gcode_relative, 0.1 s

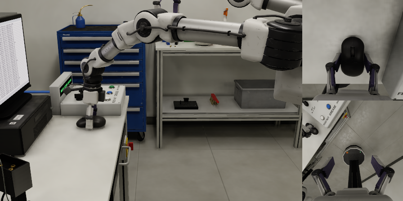R 668 8 509, 0 0 -100, 0 -100 0, 96. L 729 359 132, 6 6 -100, 68 -73 0, 60. Camera -284 1047 625, 67 -67 -32, -71 -71 0

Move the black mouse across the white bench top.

T1 G91 G1 X0.0 Y0.1 Z0.0
T2 G91 G1 X0.0 Y0.1 Z0.0 A0.0 B0.0 C0.0 S90.4
